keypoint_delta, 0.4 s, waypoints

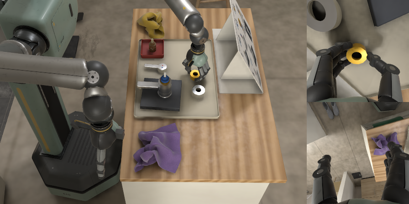R -156 987 557, 0 100 0, 21 0 98, 126, tips 0 -75 145, 23 74 147, 0 74 147, -23 74 147. L 162 1275 1119, 0 100 0, -82 0 57, 41, tips 0 27 144, 23 -21 145, 0 -31 147, -23 -22 145. Base. Camera 1301, -2 80 60, 100 2 0

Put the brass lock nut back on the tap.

R500500500i500500500m500500500r500500500 L487455490512501491487501508t500475490i500510497m500523494r500510497 B500500500
